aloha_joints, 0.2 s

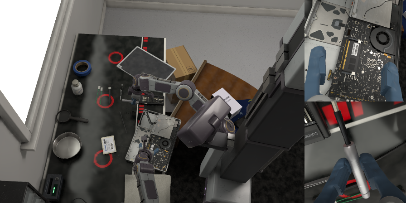R joints 121 29 22 52 42 -55 117, 524 -375 74, 16 15 -98, -17 98 12, 12. L joints 110 16 74 95 29 -25 92, 380 -95 109, -6 -71 -70, -100 9 0, 72. Torso joints 305. Base. Camera 301 486 1491, 7 -53 -85, -98 -20 4
[1.926, 0.274, 1.284, 1.650, 0.500, -0.435, 1.610, 1.00, 2.107, 0.501, 0.384, 0.911, 0.738, -0.965, 2.047, 0.17, 0.305, 0.000, 0.000, 0.000]

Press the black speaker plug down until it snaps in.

[1.925, 0.275, 1.284, 1.651, 0.499, -0.436, 1.610, 1.00, 1.887, 0.334, 0.218, 0.609, 0.704, -1.159, 2.149, 0.00, 0.305, 0.000, 0.000, 0.000]
